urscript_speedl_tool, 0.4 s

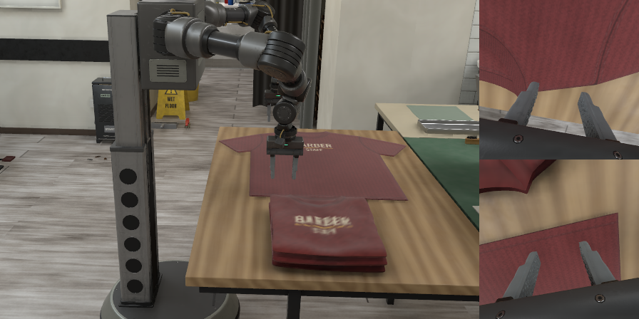R 147 625 1532, 0 100 0, -100 0 4, 55. L 168 626 2157, 0 100 1, -100 0 4, 55. Base. Camera 695, 1 35 94, 100 -2 0

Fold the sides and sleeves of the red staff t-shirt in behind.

speedl(in_tool([0.002, -0.006, 0.063, 0.02, 0.00, -0.02]), a=5) # right
rq_move(127) # right
speedl(in_tool([0.002, -0.005, 0.063, 0.01, 0.02, -0.02]), a=5) # left
rq_move(128) # left
set_base([0.000, 0.000, 0.000])
